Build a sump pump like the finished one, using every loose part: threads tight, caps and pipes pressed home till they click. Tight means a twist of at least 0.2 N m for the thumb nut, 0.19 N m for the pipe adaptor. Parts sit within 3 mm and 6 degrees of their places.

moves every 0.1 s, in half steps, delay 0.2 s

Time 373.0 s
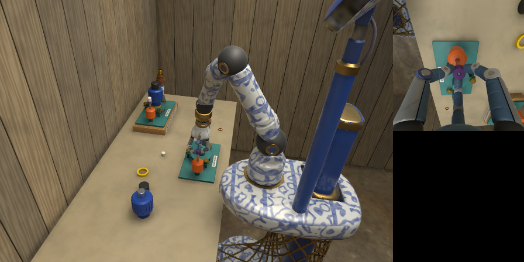C535 R507719522492600501423494564020t500483646i516510646m484508646e531590479

hold
hold
R500504500i485491492m516492492
hold
Rt500508496i489493494m512494494
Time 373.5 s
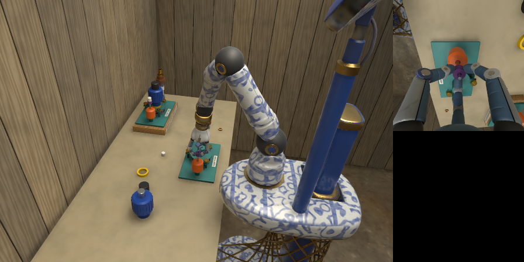C535 R507722522492600501423494563020t500484646i516510646m484509646e528591481

Rt500503499i496498498m504498498
R500502500t500499500i500501500m499500500
Rt500499500i501501500m499500500
Rt500498500i501501500m498500500
Rt500498500i502501500m498501500
Rt500493500i505502500m495503500
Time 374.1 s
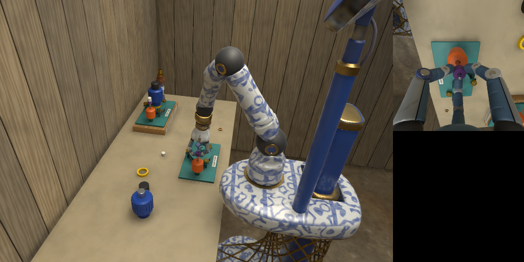C535 R507722522492600501423494564023t500482646i517511646m482510646e528591481

Rt500490500i508504500m493505500
Ri506503500
Rt500495501m496503501
hold
R500498500
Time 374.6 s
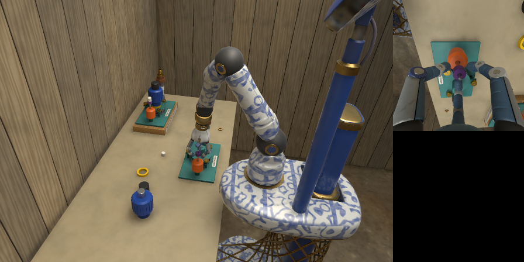C535 R507722522492600501423494564040t500472646i524514646m476514646e528591481

R500494500
R501476502
R499454503
R495438508
R485438517
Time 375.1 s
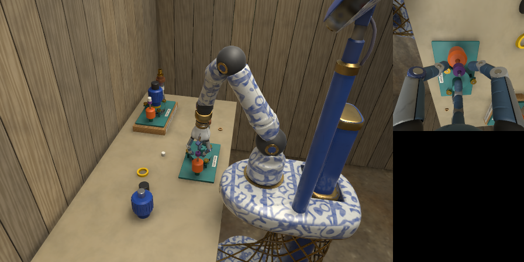C535 R507719523492600501423494564044t500470647i525515646m474515647e530590480

R464466532499500498500
R445502547500500496500
R428528558e416556525
R420540565501500497500
R416542570501502497500
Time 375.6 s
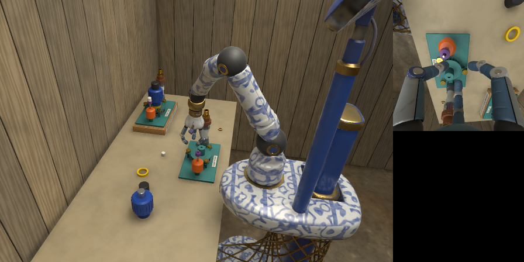C535 R498710531494600500423495564044t500470647i525515646m474515647e530590477

R413542572
R411544573502500499500
R411546573502500499500
R415552571502500499500
R425560564500500500500
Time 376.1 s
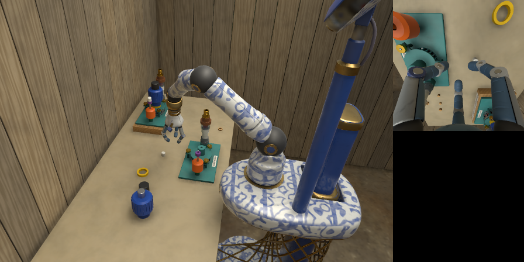C535 R475722550498600500423499564044t500470647i525515646m474515647e508611489

R449574542
R473582517
R489564505e488546510
R497540502
R500522500
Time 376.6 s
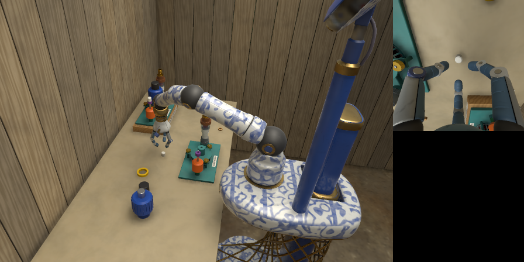C535 R460741561500600499423501564044t500471647i525515646m474515647e500637503

R503514501
hold
hold
hold
R500520500
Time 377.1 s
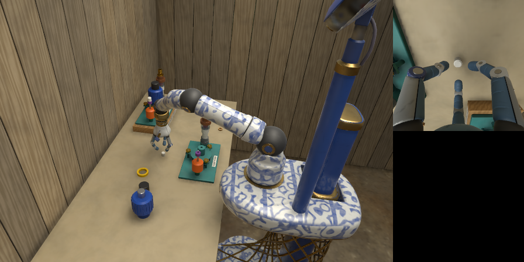C535 R460745562499600500423499564044t500471647i525515646m474515647e498641503

R501538502
R501540502
R501534502502500499500
R502524499
R500512500500500500500
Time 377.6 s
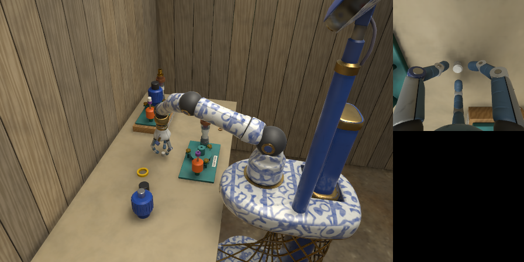C535 R460753562499600500423499564044t500471647i525515646m474515647e498645505

R500504500
R500502500
hold
hold
Rt500503500i499499501m503498500
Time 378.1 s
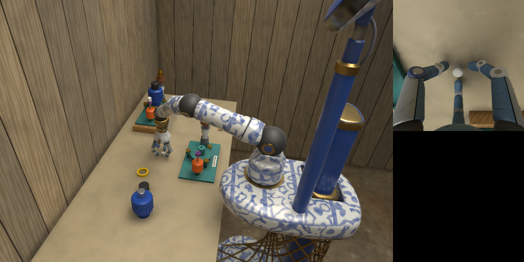C535 R460755562499600500423499564044t500471647i525515646m474515647e498648505

Rt500506500i497498501m505497500
hold
Rt500506500i495497500m505497500
Rt500506500i495497500m505497500
Rt500506500i495497500m505497500
Rt500506500i495497500m505497500
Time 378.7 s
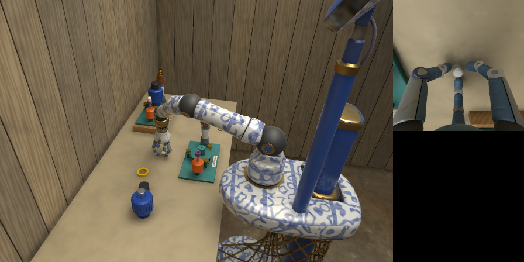C535 R460755562499600500423499564031t500478647i521513647m479512647e498648505

Rt500506500i495497500m505497500
Rt500506500i495497500m505497500
Rt500502499i498498499m502499499
Rt500511494i486491492m514492492
Rt500520488i474485482m525485482
Rt500526483i468481474m532482474
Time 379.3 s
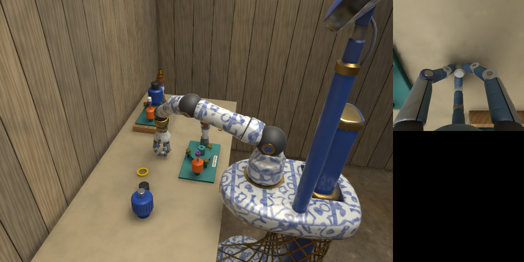C535 R460755562499600500423499564019t500485648i516510648m485509648e498648505

Ri469482475m531482475
Rt500524485i469482476m531483476
hold
hold
R500472500
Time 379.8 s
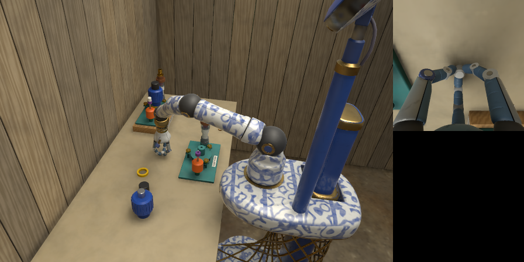C535 R460755562499600500423499564015t500487646i514509646m486508646e498648505

R501440497
R512412490
R527396478e514410463
R550400459e521398447
R569418440
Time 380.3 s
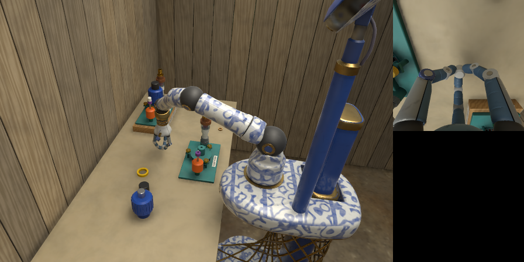C535 R462741560499600500423499564015t500487646i514509646m486508646e499638502

R578426432
R580430432
R584432430
R587432428
R588428430
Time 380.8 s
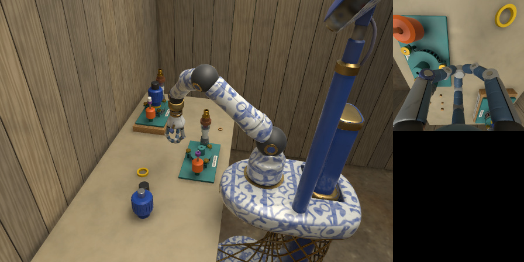C535 R482719544498600501423498564015t500487646i515509646m486508646e509609487

R583430433e588428444
R571448441e580446454
R557472452
R537510469i469483476m532484476
R518540484
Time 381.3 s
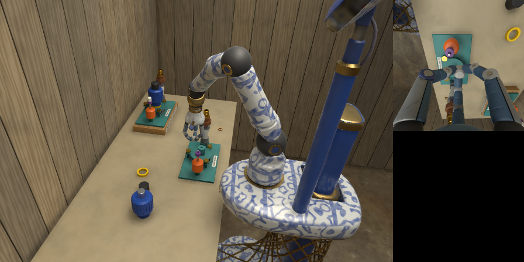C535 R503703526498600501423498564015t500487646i515509646m486507646e533588473

R506542494
R503528498
R504516500
R500510500
hold
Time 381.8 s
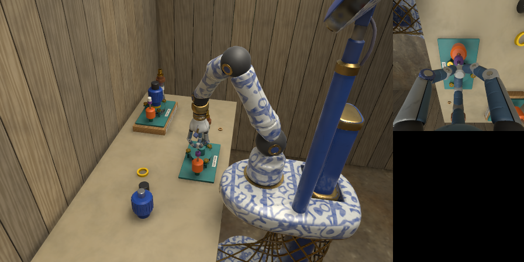C535 R507710523499600500423499564015t500487646i515509646m486508646e533588473

hold
hold
R502508496
R503514493
R501516494t500523486m533485476
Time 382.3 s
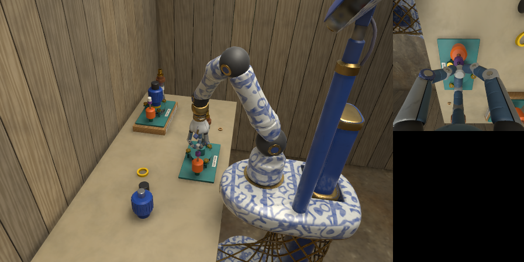C535 R507711523499600500423499564015t500487646i515509646m486508646e532589473

R501516497
R500516500
R500518500
R499520498
R499516498
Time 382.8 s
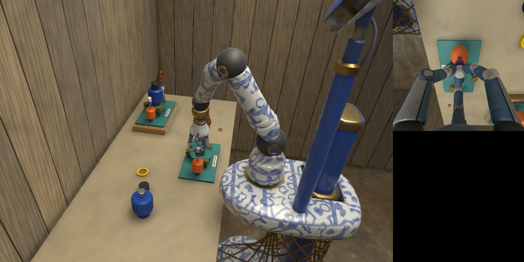C535 R508716522499600500423499564015t500487646i515509646m486508646e529590475

hold
Rt500523485m531482476
hold
hold
R499508498
R499504498
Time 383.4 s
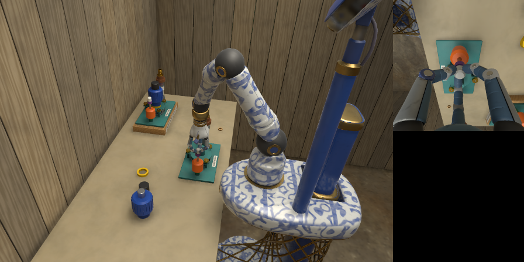C535 R508717522499600500423499564014t500488645i514509646m485508646e528591476

R499502498
R499500498
hold
R499500498
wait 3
R499502498t500512493i483490490m517490490
R499506498t500499500i499500500m501500500
Ri501500500m499500500
Rt500499500i501501500m499501500
R500500500t500499500i501501500m499501500
R500490500t500498500i502501500m499501500
R500468500t500489500i508504500m494504499
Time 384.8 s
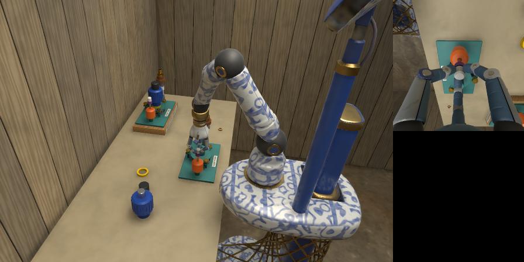C535 R507718522499600500423499564020t500485645i516510646m482509647e528591476

R496450500t500484501i512507500m489507499
R482446502t500481501i515508500m486509500
R462458503t500481501i516509501m485510501e502498480
R429490504t500483500i515509500m485509500e459522488
R403524507500498500500i510506500m490506500e425546498
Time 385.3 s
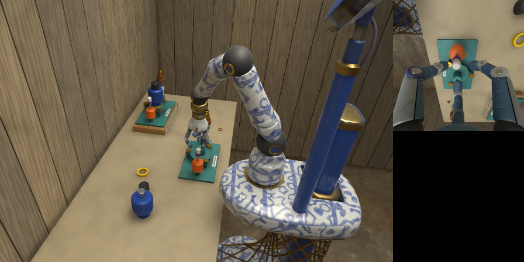C535 R505707522499600500423499564052t500466647i529517646m471517646e534587472

R390542510
R385546509i502501500
R382548508499498503500
R381550507
R383550503501498502500
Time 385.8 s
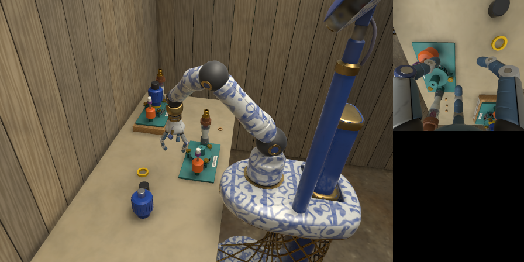C535 R477715524500600500423500563079t500452646i541524647m459524647e516600472

R386550499
R388554500500498504500e446590515
R395560503
R424574503
R457580503
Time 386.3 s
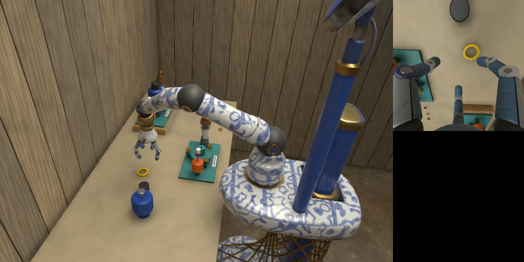C535 R446729525501600500422501562080t500452646i541524647m459524647e498623476

R482564505
R495544503
R501526502
R500514500
hold
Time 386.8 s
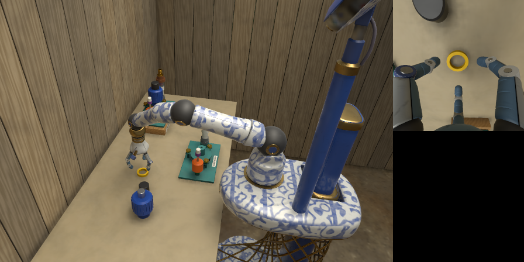C535 R437745525500600500421500562080t500452646i541524647m459524647e492641481

hold
hold
R502520499
R502540499500498500500
R502542499
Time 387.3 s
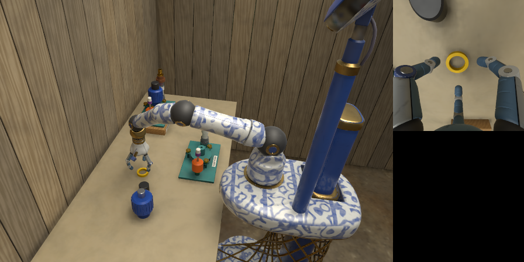C535 R437747525499600500421499562080t500452646i541524647m459524647e491642481

R502534499
R503524501
R503516501
hold
hold
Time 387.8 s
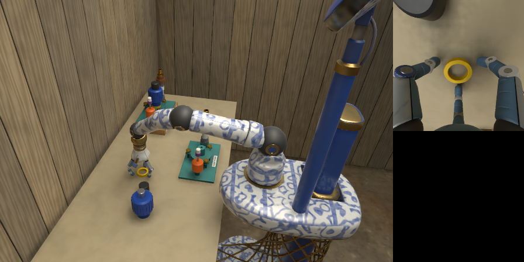C535 R438756525499600500421500561080t500452646i541524647m459524647e490648482

hold
Rt500505500i496497500m504497500
hold
Rt500505500i496497500m504498500
Rt500505500i496498500m504498500
Rt500505500i495498500m504498500
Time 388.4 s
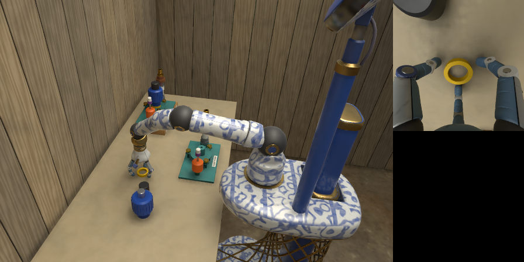C535 R438757525499600500421499561073t500456646i539522647m461522647e490648482

Rt500505500i495498500m504498500
Rt500505500i495497500m504498500
Rt500505500i495497500m504497500
Rt500505500i495497500m504497500
Rt500500501i495497500m501500500
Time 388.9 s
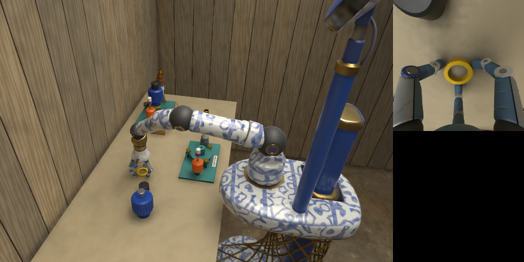C535 R438757525499600500421499561060t500463646i533519647m466519647e490648482

Rt500502499i497498499m503498499
Rt500508498i491495497m510494497
Rt500513496i486491495m516490495
Rt500514496i484490494m518490494
hold
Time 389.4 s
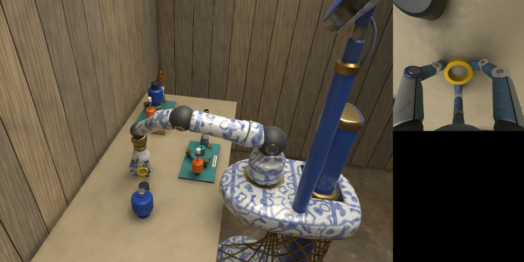C535 R438757525499600500421499561053t500466647i529517647m469518646e490648482

R500486500i484491494
R500460500
R508434502e508454486
R519416507e514438484
R545418514e521424489
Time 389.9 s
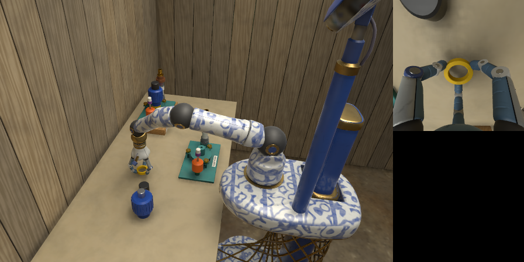C535 R438751525499600500421499561052t500467646i528517646m469518646e491645482

R581436527
R603452536
R611458541
R611462541
R613466540
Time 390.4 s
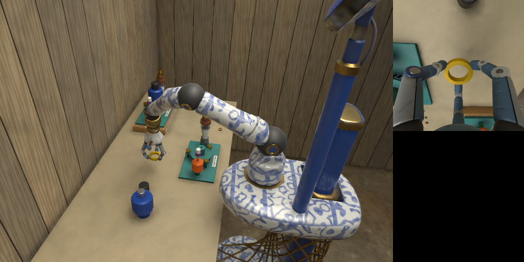C535 R457733532498600500421498561052t500467646i528517646m469518646e498624480

R616468540e542448521
R617468539e543454520
R616468540
R615466543
R606476540
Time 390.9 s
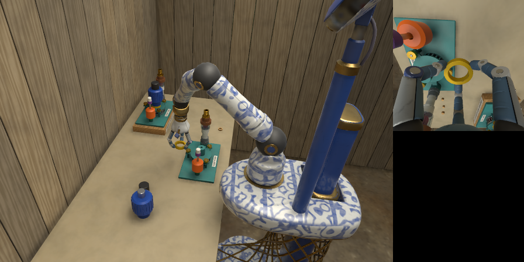C535 R488724543498600500421498561052t500467646i528517646m469518646e511607486

R592496529
R567520519
R534544512m516489494
R511550507
R504536502
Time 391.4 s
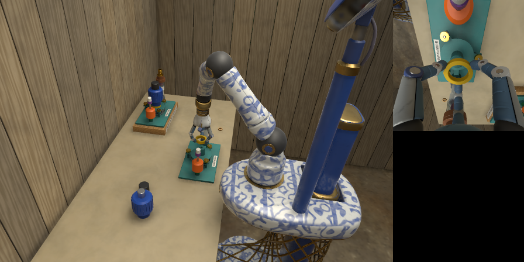C535 R512723551498600500421499561052t500467646i528517646m469518646e522600495

R500520500
R497512499
R498506501
hold
hold
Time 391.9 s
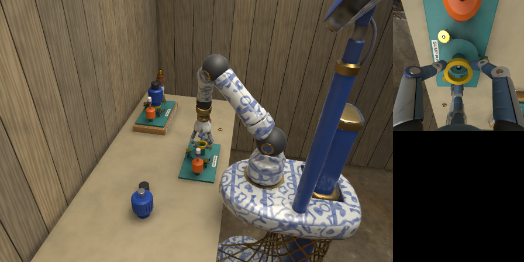C535 R512731551499600500421499561052t500467647i528517646m469517646e519605500

hold
R500508500
R502516499497500499500
R499516498
R497514499t500514495i485490494m517491494
R500510500
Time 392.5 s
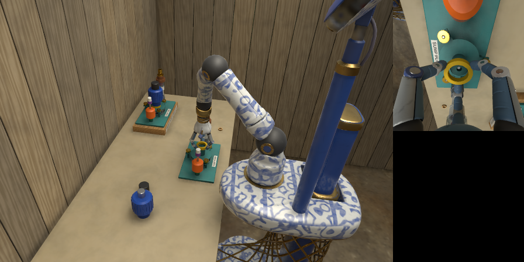C535 R512733551499600499421500561052t500467647i528517646m469517646e519606502

hold
hold
hold
R500516500e489512502
R500534500
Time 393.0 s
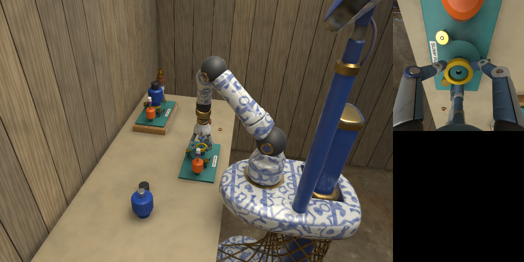C535 R512735551499600499421500561052t500467646i528517646m469518646e518608503

R500534500
R499528498
R499522498
R498516501
R498508501
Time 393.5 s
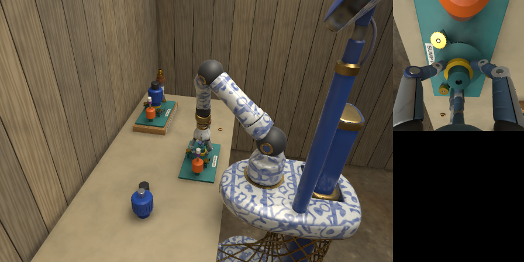C535 R512743551500600499421501561052t500467646i528517646m469518646e515612506

R500502500
Ri485492495m516491495
Rt500512497
hold
Rt500508498i490494497m511494497
